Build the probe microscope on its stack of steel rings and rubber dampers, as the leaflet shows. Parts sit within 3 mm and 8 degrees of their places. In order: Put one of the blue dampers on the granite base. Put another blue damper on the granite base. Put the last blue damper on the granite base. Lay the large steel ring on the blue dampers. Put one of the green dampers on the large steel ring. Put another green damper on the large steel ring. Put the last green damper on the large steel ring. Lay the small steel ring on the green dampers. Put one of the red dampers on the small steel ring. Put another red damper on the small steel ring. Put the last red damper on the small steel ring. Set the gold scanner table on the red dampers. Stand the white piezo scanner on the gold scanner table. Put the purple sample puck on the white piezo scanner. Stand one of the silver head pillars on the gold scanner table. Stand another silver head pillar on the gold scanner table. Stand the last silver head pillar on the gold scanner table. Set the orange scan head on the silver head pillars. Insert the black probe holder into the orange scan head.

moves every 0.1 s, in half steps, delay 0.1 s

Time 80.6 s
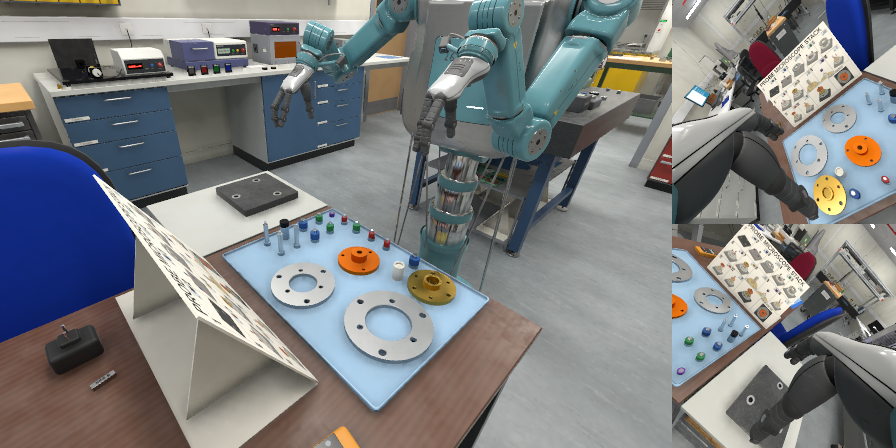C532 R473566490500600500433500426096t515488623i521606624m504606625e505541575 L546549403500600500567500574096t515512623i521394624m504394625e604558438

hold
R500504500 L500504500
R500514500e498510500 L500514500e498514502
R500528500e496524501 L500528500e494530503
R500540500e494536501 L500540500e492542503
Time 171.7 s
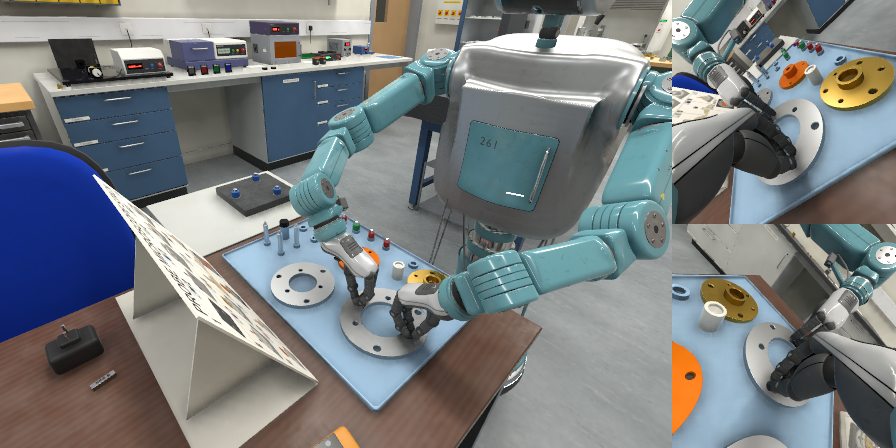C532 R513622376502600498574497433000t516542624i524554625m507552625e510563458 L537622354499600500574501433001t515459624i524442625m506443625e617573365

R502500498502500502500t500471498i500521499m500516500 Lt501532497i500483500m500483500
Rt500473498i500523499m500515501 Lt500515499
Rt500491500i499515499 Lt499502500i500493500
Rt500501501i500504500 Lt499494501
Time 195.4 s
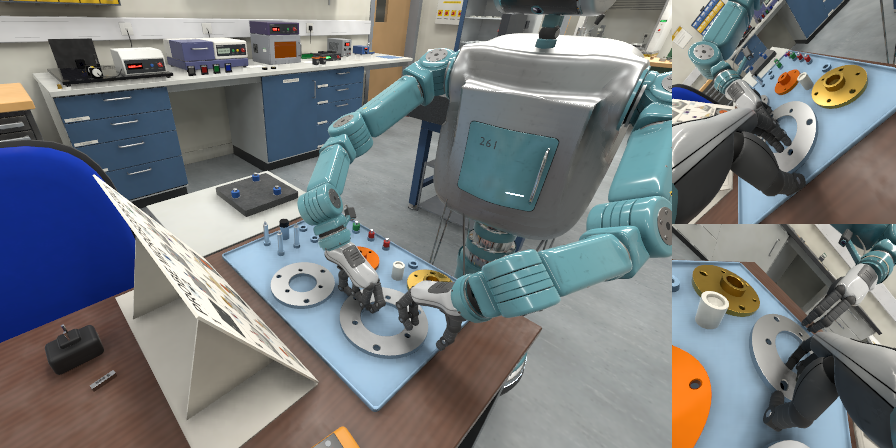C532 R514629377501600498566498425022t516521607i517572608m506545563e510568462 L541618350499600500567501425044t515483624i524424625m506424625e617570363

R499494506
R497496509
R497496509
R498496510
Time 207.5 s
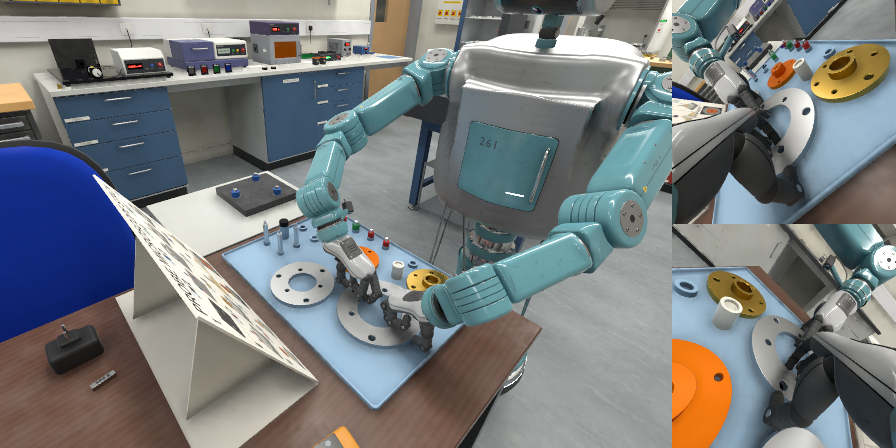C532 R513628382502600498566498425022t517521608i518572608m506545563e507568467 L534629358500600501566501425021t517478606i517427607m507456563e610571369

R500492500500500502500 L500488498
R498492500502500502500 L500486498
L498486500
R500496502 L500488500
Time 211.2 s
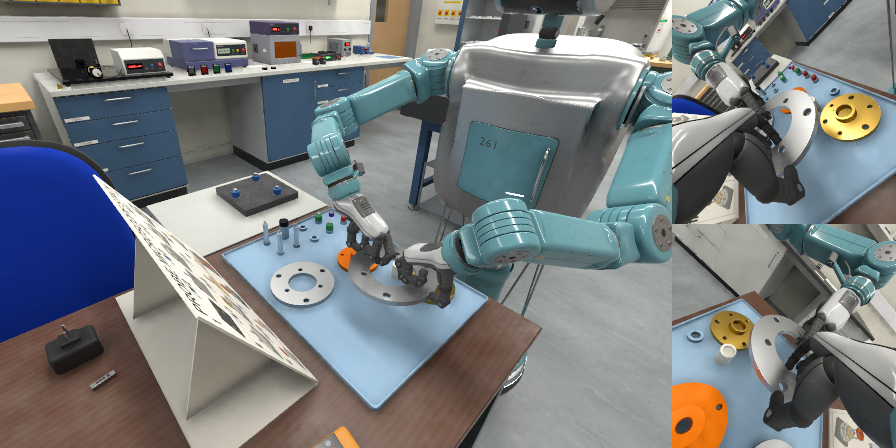C532 R518607387501600499566499425022t516521608i518572608m506545563e501561475 L539608363500600500567500425021t517478607i517427608m507455562e619574364

B500500497
B500500487
B500500472
B500500458
B500500447
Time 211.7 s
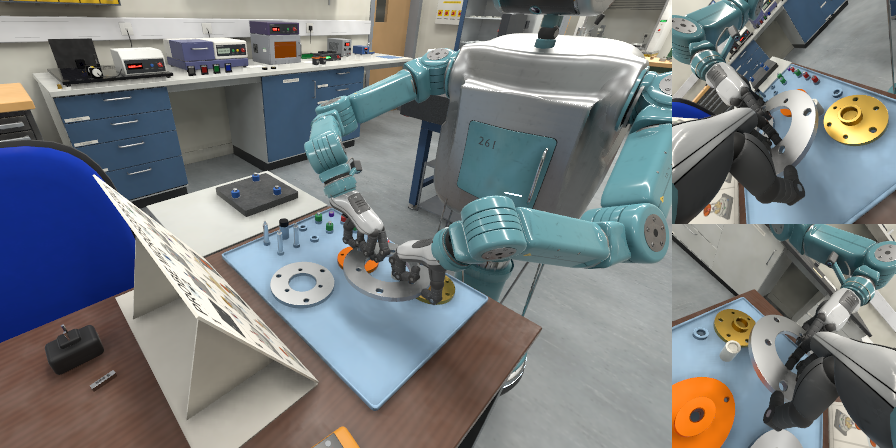C532 R515607392501600499563499423022t516521608i518572608m506545563e501561480 L535608367500600500563500423021t517478607i517427608m507455562e614574365

B500500438
B500500431
Lt500487496i503516492 B500500428
B500500428
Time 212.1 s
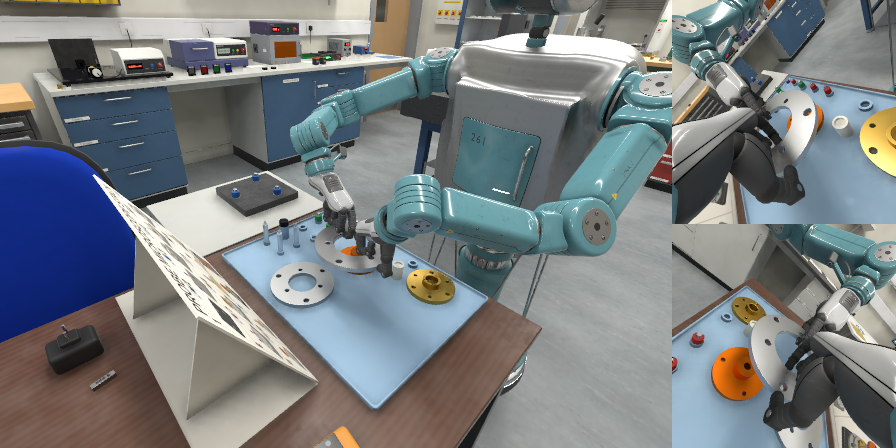C532 R502607414501600499548499412022t516521608i518572608m506545563e504561503 L517608386500600500548500412021t517478607i517427608m507455562e594574369

B500500430
B500500436
B500500445
B500500455
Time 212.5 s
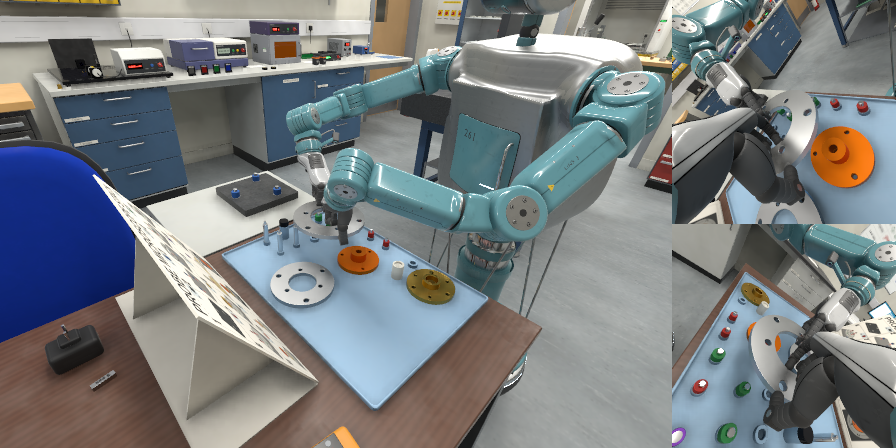C532 R492607442501600499528499404022t516521608i518572608m506545563e513561528 L501608411500600500529500404021t517478607i517427608m507455562e573574379

B500500468
Rt502516494i501485494 B500500482
B501498495
B504492501
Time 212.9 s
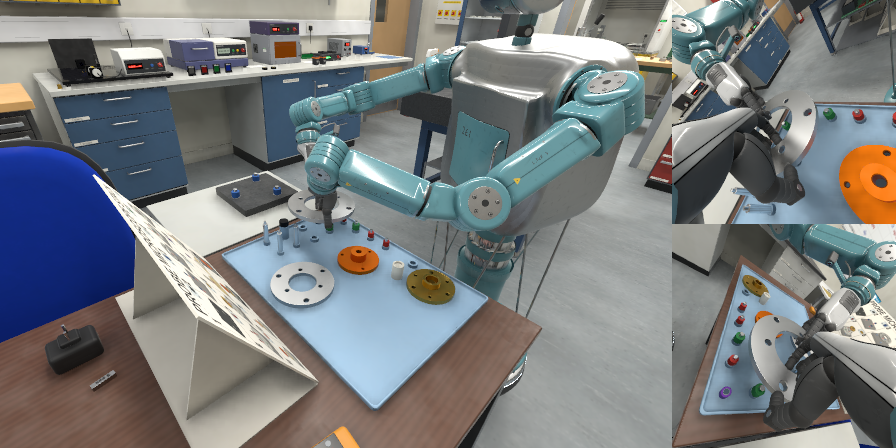C532 R489607456500600499518499402022t516521608i518572608m506545563e520561540 L495608425500600500519500402021t517478607i517427608m507455562e563574385

B510482501
B515471500
B520461500
B523454500
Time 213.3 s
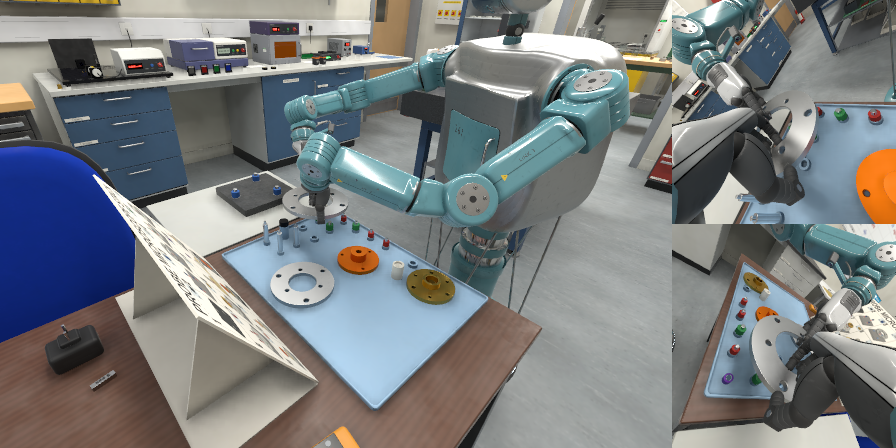C532 R484607462500600499519499402022t516521608i517572608m506545563e514561545 L489608430500600501519501402021t517478607i517427608m507455562e558574390

R498496502 B526449500
B528445500
B530443500
B530443500
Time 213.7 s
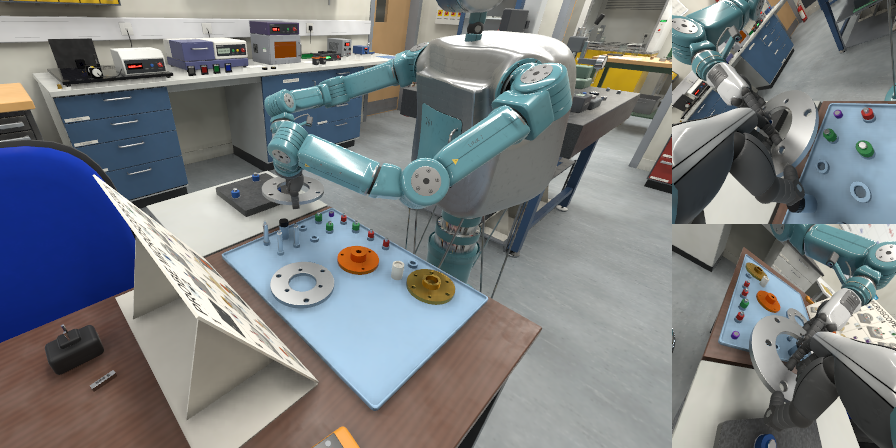C532 R467607479500600499519499402022t516521608i517572608m506545563e497561563 L472608448500600501519501402021t517478607i517427608m507455562e541574408

B529444500
B527448500
B524454501
B520461501
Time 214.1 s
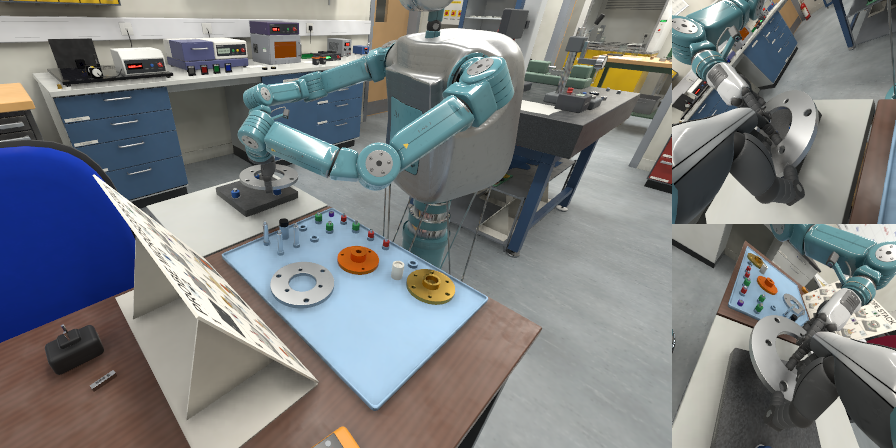C532 R447608500501600499519499402022t516521608i517572608m506545563e478561583 L453608468500600500519500402021t517478607i517427608m507455562e522574428

B516469500
B511478500
B506489500
hold
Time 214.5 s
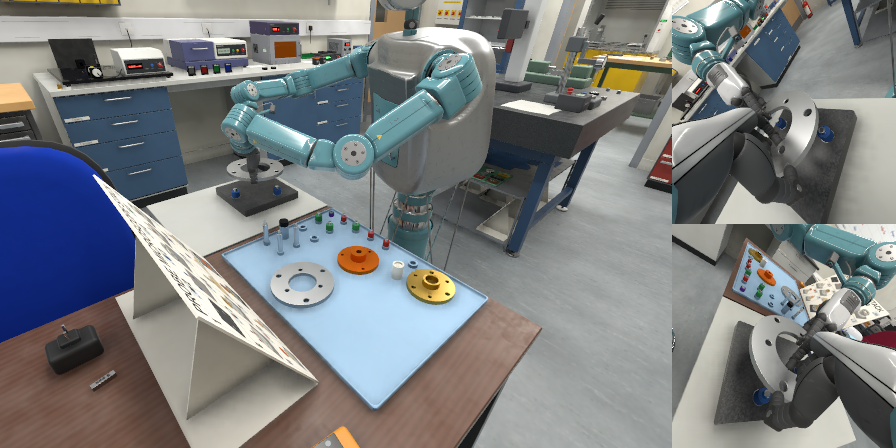C532 R436608511501600499519499402022t516521608i517572608m506545563e466561595 L442608479500600500519500402021t517478607i517427608m507455562e511574440

hold
hold
hold
hold
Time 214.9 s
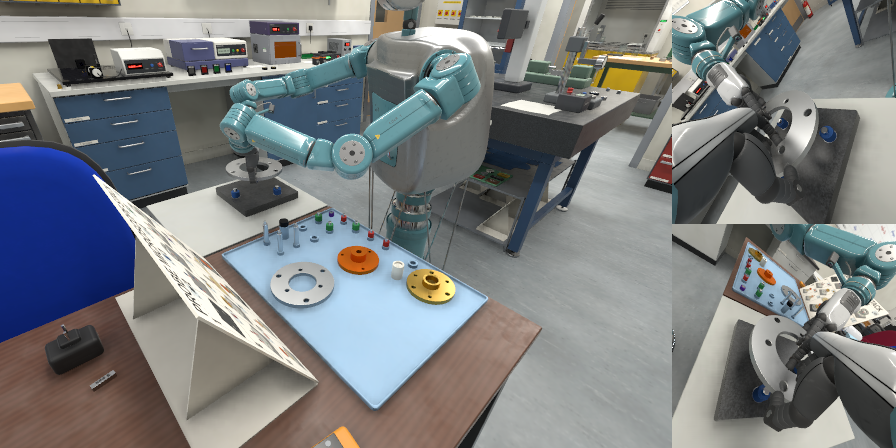C532 R436607511501600499519499402022t516521608i517572608m506545563e466561595 L441608479500600500519500402021t517478607i517427608m507455562e510574440

hold
R502498500500500500500 L502498500
R502502500 L502502500
R500504498 L502504498
R500506498502500500500 L502506498
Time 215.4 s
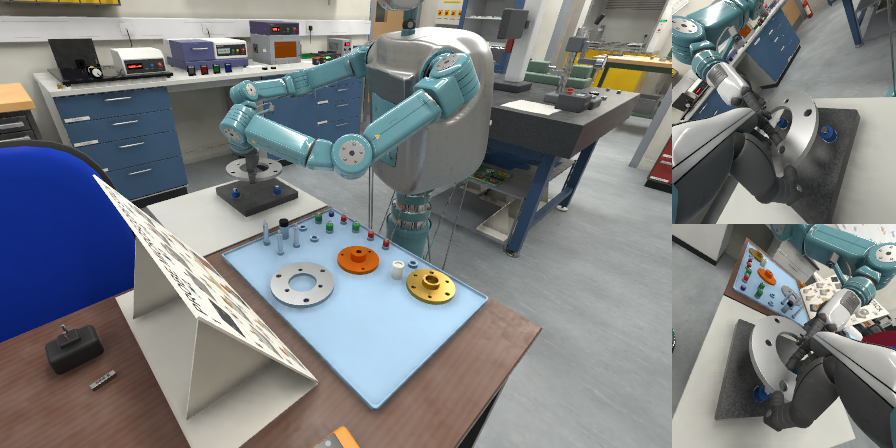C532 R436608511501600499519499402022t516521608i517572608m506545563e466561595 L441608480500600500519500402021t517478607i517427608m507455562e510574440

R502508498 L502508498502500498500
R502510498 L502510498
R500510498502500498500 L502508498
R500510498 L502508498
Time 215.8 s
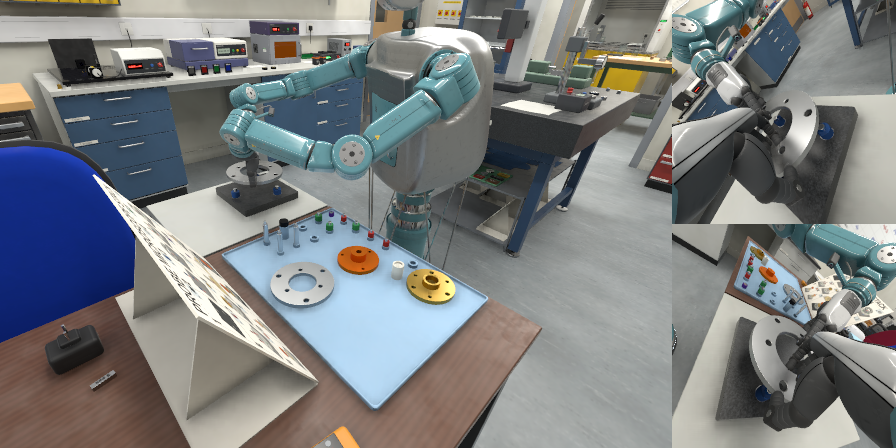C532 R436611511501600499520499402022t516521608i517572608m506545563e466562594 L441611479501600501519501402021t517478607i517427608m507455562e510574440

R502510498 L503508495502498500500
R501510496 L503508495
R499510496 L501506496502500500500
R500508498502500500500 L502506498
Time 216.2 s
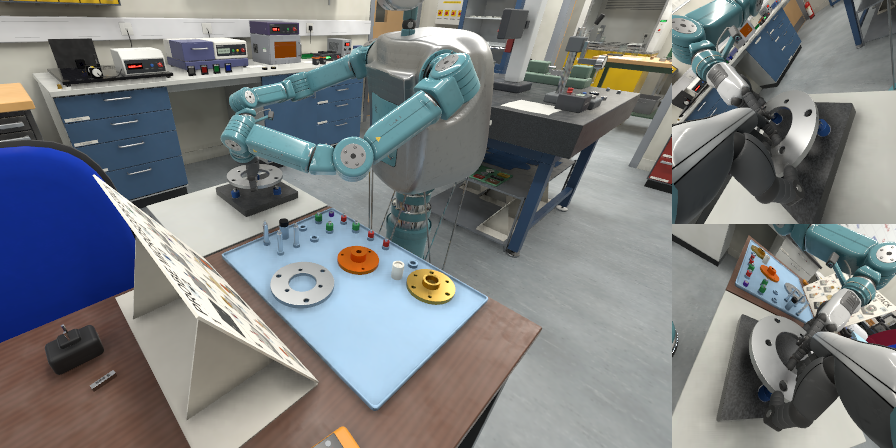C532 R436613510502600500520499402022t516521608i517572608m506545563e466564592 L442614478501600502520501402021t517478607i517427608m507455562e511576440

R500506500 L502504498
R502504500 L502502498502500500500
L502500498
hold
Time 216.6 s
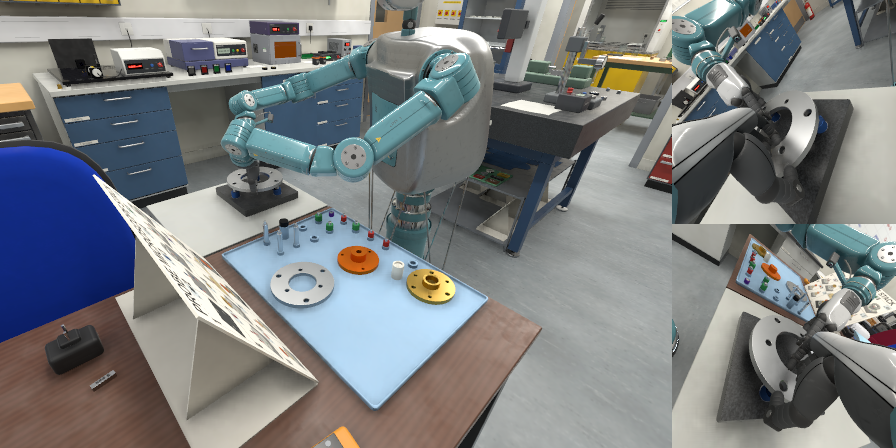C532 R436616509502600500520500402022t516521608i517572608m506545563e466564591 L442616478502600502520502402021t517478607i517427608m507455562e511576441

L502494500
R500496500
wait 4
R500498500 L502496498500500500500
R502500500 L502498498
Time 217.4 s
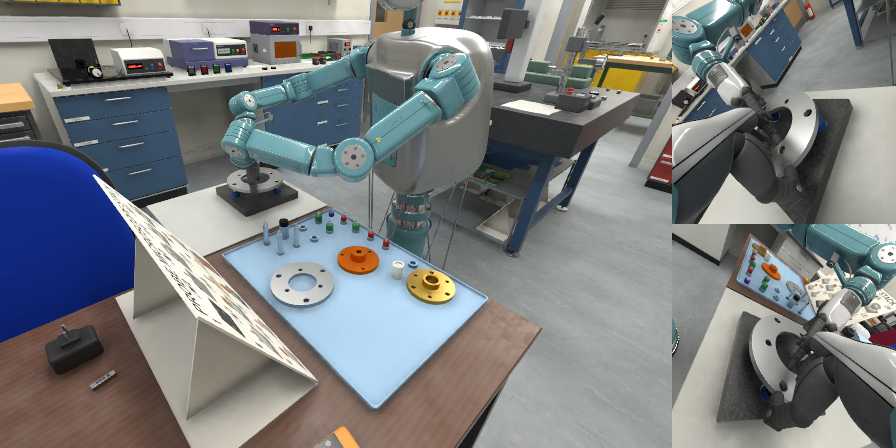C532 R436616509502600500520500402022t516521608i517572608m506545563e466564591 L442616478502600502520502402021t517478607i517427608m507455562e511576440

R502502500 L502500500
R500504502 L502502500
R500504502 L502502500
R500502502 L502502500
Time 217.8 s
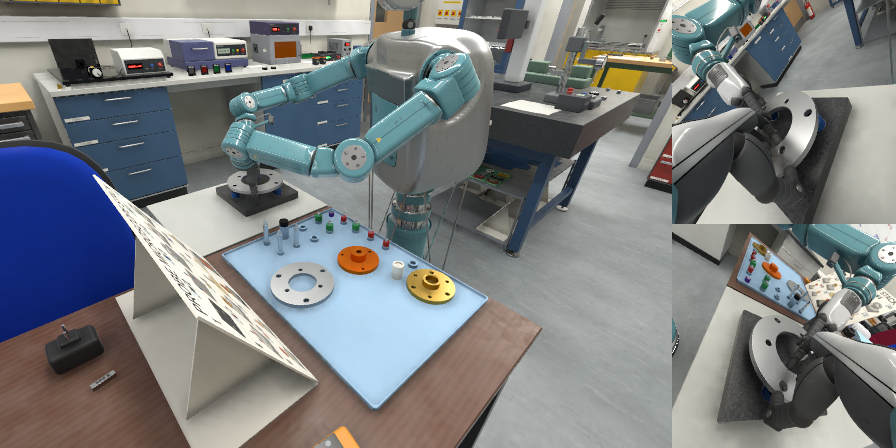C532 R436617509502600500520500402022t516521608i517572608m506545563e467565591 L442618478502600502520502402021t517478607i517427608m507455562e512576441

R500502502 L502502500
R500502500 L502502500
R502502500 L502502500
R502502502500500500500 L502502500
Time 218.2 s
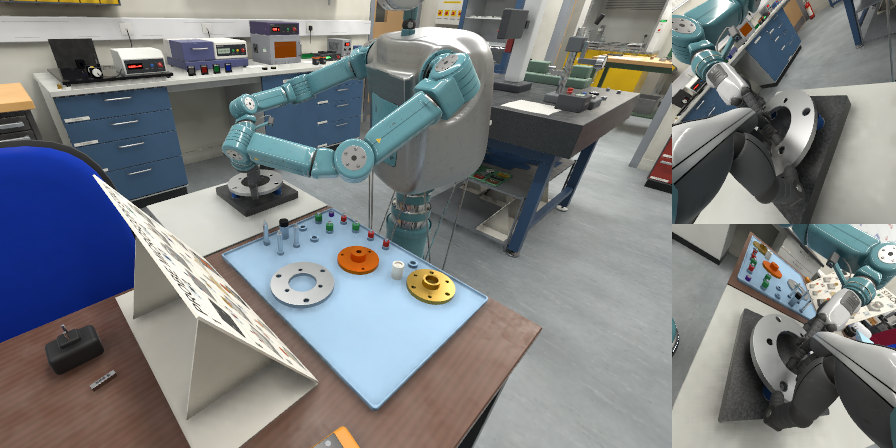C532 R436618509502600501520500402022t516521608i517572608m506545563e467565590 L442619478502600502520502402021t517478607i517427608m507455562e512577441

R500504502
L500500500
R500502500
R500504500 L500502500
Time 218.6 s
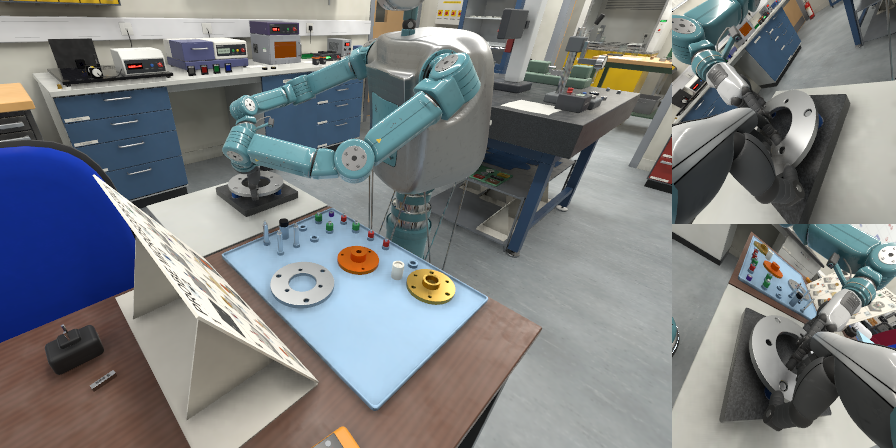C532 R436619509502600500521500402022t516521608i517572608m506545563e467566590 L442620478502600502520502402021t516478607i517427608m507455562e512577441

R500504500 L500504500
R500496500 L500494500
L502494500
hold
hold
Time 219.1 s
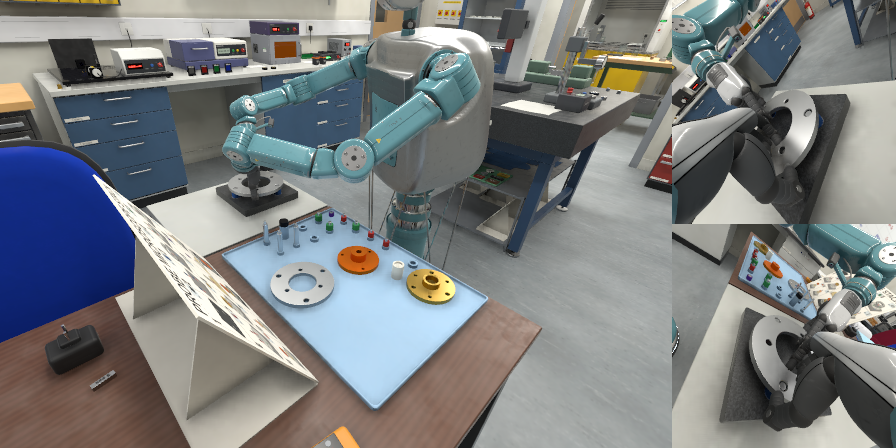C532 R436619509503600500521500402022t516521608i517572608m506545563e467566590 L442620478502600502520501402022t516478607i517428608m507455562e512577441

hold
hold
R500498500 L502496500
R502500500 L502498498
R502502500 L502500498
L500502500
hold
hold
Lt502486496
hold
hold
R500498500500500500500 L500496500
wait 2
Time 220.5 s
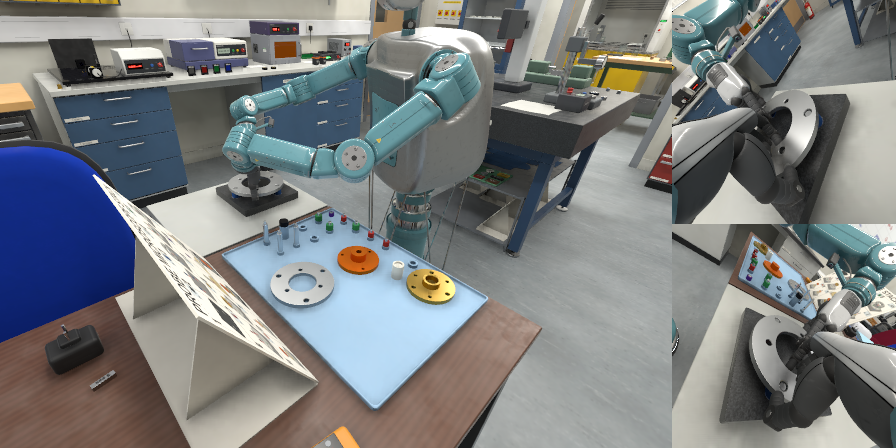C532 R436619509503600500521500402022t516521608i517572608m506545563e467566590 L442620478502600502520501402022t517478607i517428608m507455562e512577441

hold
R500496500500500500500t501516493 L500494500500500500500
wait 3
R500496500500500500500 L500494500500500500500
hold
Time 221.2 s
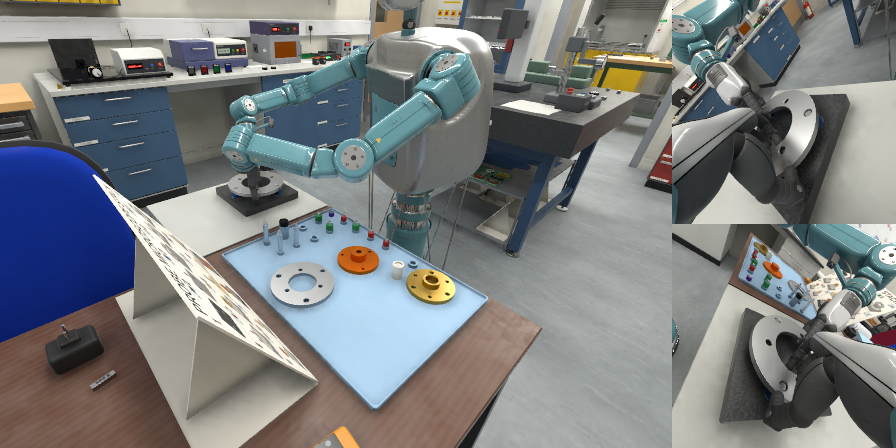C532 R436619509503600500521499402022t516521607i517572608m506545563e467566590 L442620478502600501520501402022t517478607i517428608m507455562e512577441

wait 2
R502500500t500513495i502488495 L502500500t501488496i501512494
Rt500505499i501495499 Lt500496499i500505498
Rt500499500i500501500 Lt500501500i500499500
hold
Rt500498500i500502500 Lt500502500i501498500
Rt499498500i500502500 Lt499503500i500498500
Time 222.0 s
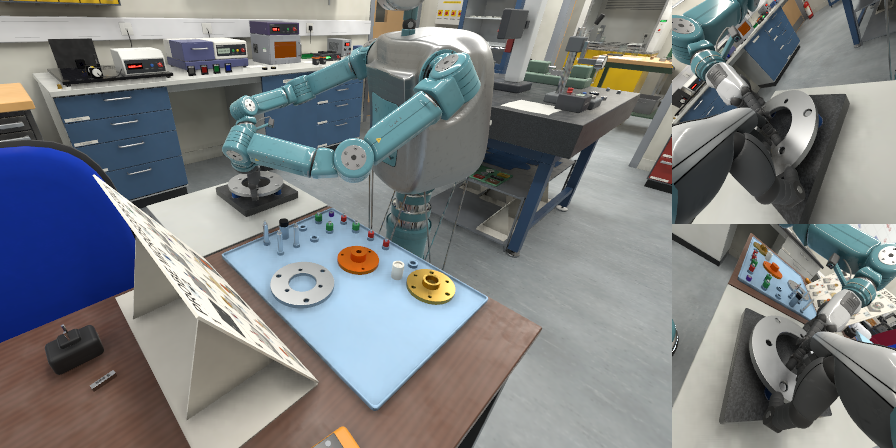C532 R436619509503600500521499402024t516520608i517573608m506545563e467566590 L442620478502600501520501402024t517480607i517426608m507455562e512577441

Rt498495500i499506500m500500501 Lt499505500i500496499m500500501
Rt499496500i499505500m500499505 L500500500i499496500m500501505
Rt500498499i499503499m500498507 Lt500502500i499498500m500502507
Ri500500499m500499508 Lm500501508
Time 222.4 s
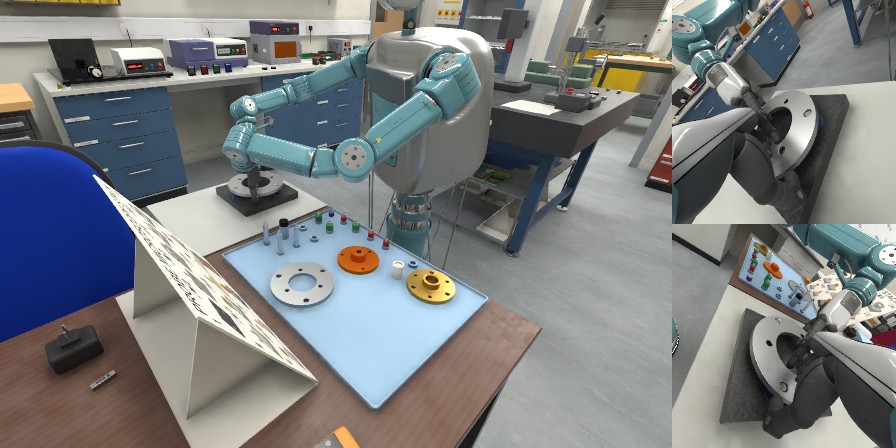C532 R436619509503600500521499402031t515515608i516578608m506544566e467566590 L442620478502600501520501402030t516484607i517422608m507455565e512577441

Rt501501499m500500506 Lm500501507
Rm500501504
Lm499500503
hold
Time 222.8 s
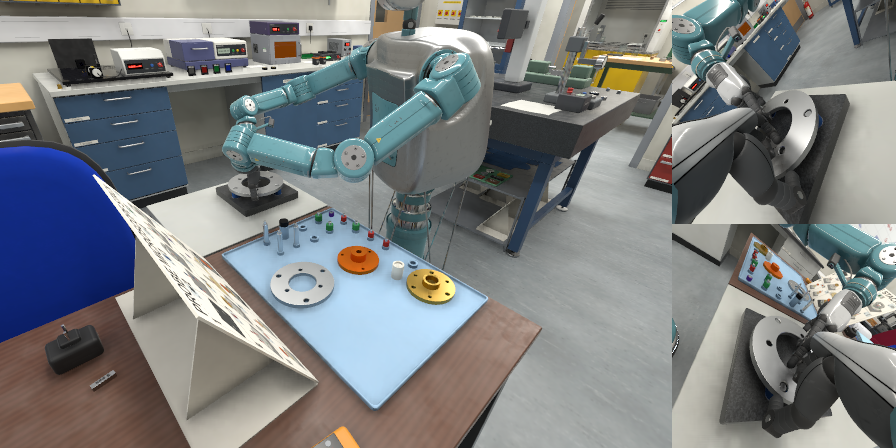C532 R436619509503600500521499402030t516516607i516578607m506544574e467566590 L442620478502600501520501402029t516484607i516422608m506457573e512577441

Rm500500501
hold
R500498500502502500500 L502500500502498502500
R500494500 L502496500
R500488500 L500490498
R500484500 L500484500
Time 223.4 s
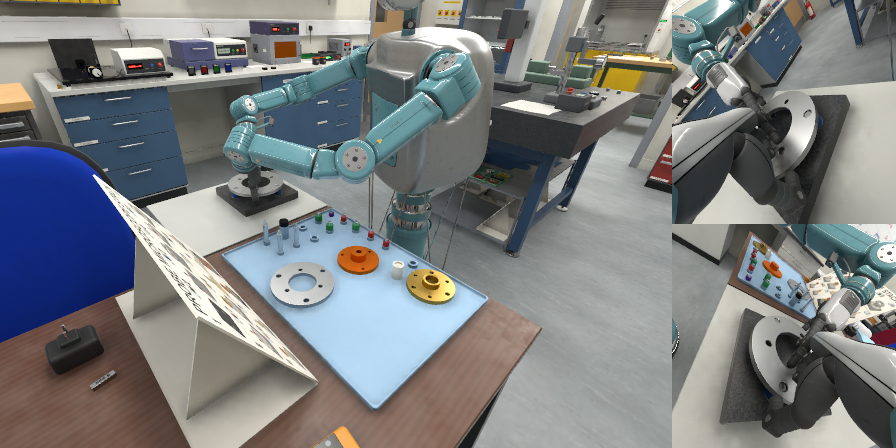C532 R436619509503600501520500402030t516516607i516578607m506544574e467566590 L442619478502600503521502402030t516484607i516422608m506457574e512577441

R500480500 L500480500
R500486500 L500486500
L500494500
hold
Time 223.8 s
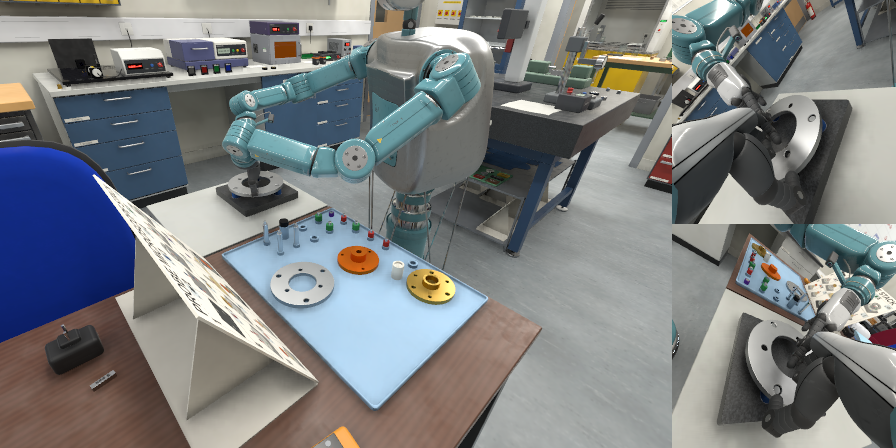C532 R436615509503600501520500402030t516516607i516578607m506544574e466565591 L442616478502600502521502402030t516484607i516422608m506457574e512577440

hold
R500498500
R500490500e505502495 L500492498e499490504
R500476500e515498490 L500476498e501474510
R500460500500500502500e520486485 L500458500e502454514
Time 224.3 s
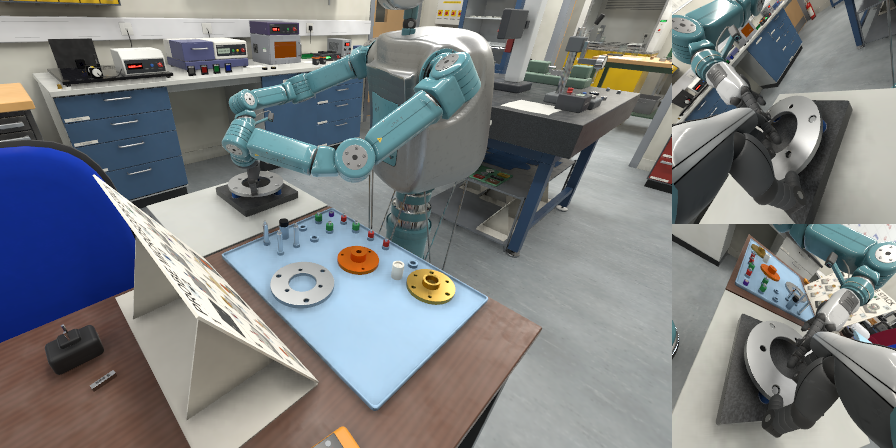C532 R436614509503600501520500402030t516516607i516578607m506544574e467565591 L442615477502600502521502402030t516484607i516422608m506457574e512576440

R500448500e520474485 L500446502e502446514
R500446500e518470485 L500444502e502446514
R500454500e516470485 L500454500e502448514
R500460500e516468485 L500462500e504450514
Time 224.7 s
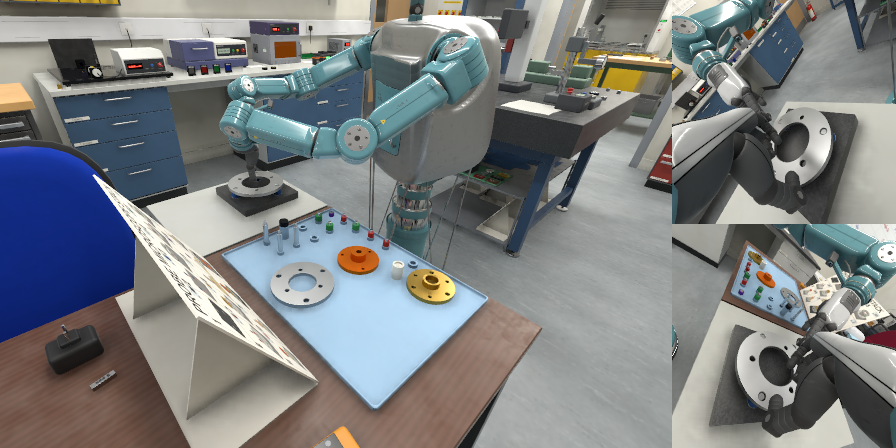C532 R436603509502600501520500402030t516516607i516578607m506544574e471560588 L442604478502600503521502402030t516484607i516422608m506457574e512566443

R500462500e516466485 L500460500e504448514
R500460500e516464485 L500460500e502448514
R500460500e516464485 L500460500e502446516
R500464500e517466481 L500464500e503446518
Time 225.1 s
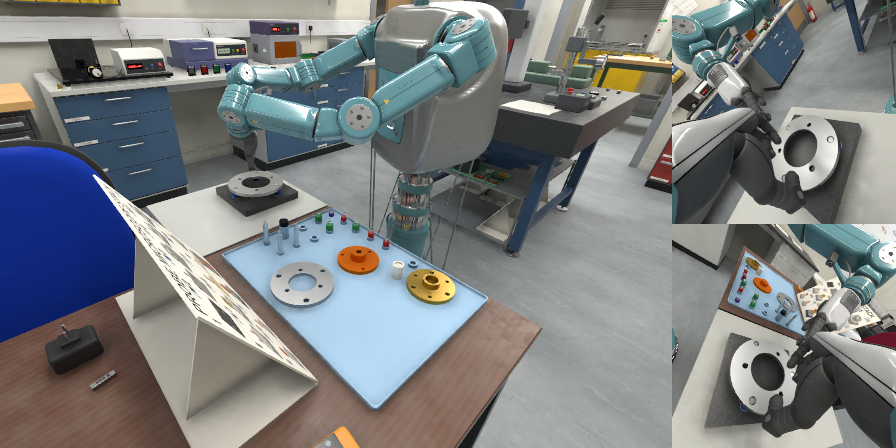C532 R436595509502600501520500402030t516516607i516578607m506544574e474553585 L442595477502600503521502402030t516484607i516422608m506457574e513555446

R500474500e519468479 L500474500e501446520
R502490500500500498500e514486484 Le500468514
Re505500491
hold
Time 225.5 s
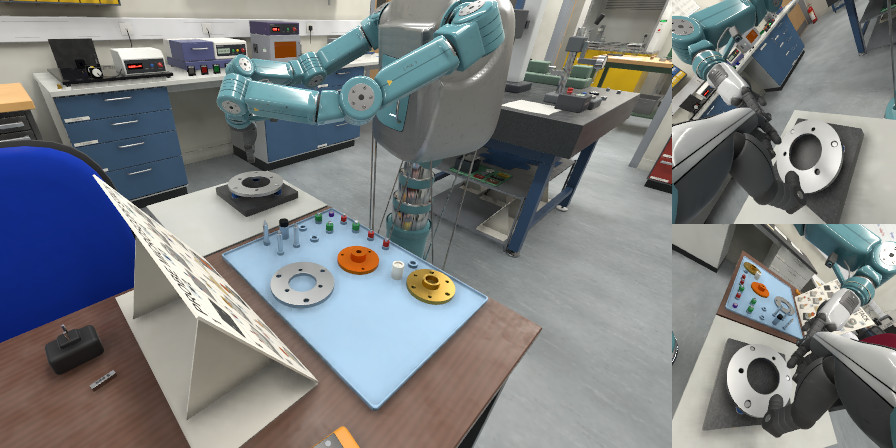C532 R437590509503600500520500402030t516516607i516578607m506544574e478547581 L443591478502600503520502402030t516484607i516422608m506457574e513544450

hold
hold
R500498500
R498500500 L502500498
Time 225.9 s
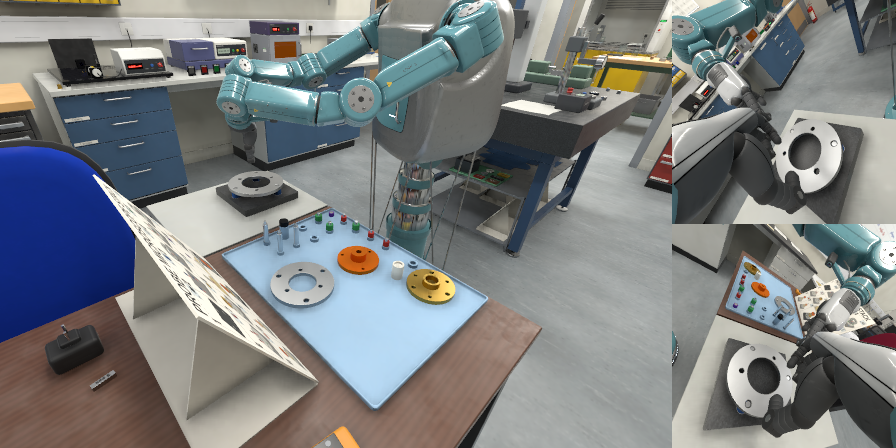C532 R436590509503600501520500402030t516516607i516578607m506544574e478548581 L442591478502600503521502402030t516484607i516422608m506457574e513545449

R497502505 L507500495
R495504509 L515502490
R494506511 L518502487
R494506513 L518504485500496500500
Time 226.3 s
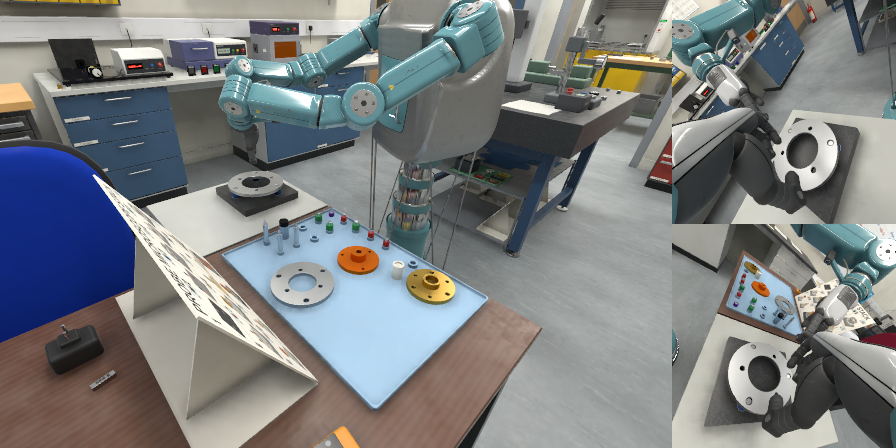C532 R436591510503600501520500402030t516516607i516578607m506544574e478548581 L444591476502600502521502402030t516484607i516422608m506457574e515547448

R492506513500500502500 L520504485500490500500
R492506513 L522504485500484498500
R490506514 L524504484500480498500
R490508516 L524504482500478500500
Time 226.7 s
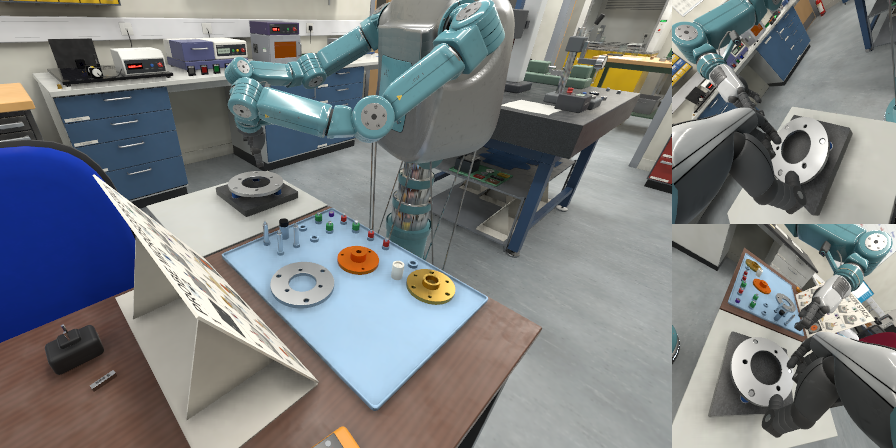C532 R434592513502600501520500402030t516516607i516578607m506544574e478548582 L449592473502600502529502404030t516484607i516422608m506457574e520553444

R488508516 L526506482500476500500e544530469
R488508516 L528506482500474500500e545526463
R486506516 L530506481500474500500
R487508518 L532508483500474500500
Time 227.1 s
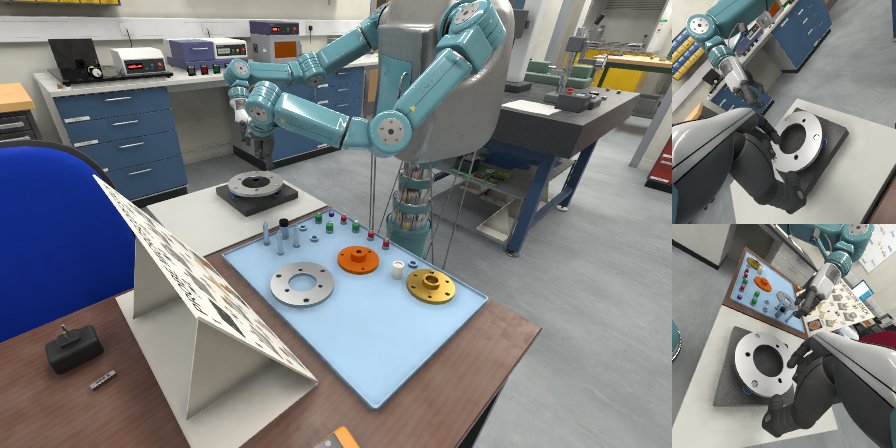C532 R431594516502600501520500402030t516516607i516578607m506544574e477548583 L454593469501600502546501411030t516484607i516422608m506457574e529559438

R487508518500500502500 L532508483500474500500
R489510518 L532508481500474500500
R489510518 L530508481498472500500
R487510518 L530508483498472500500
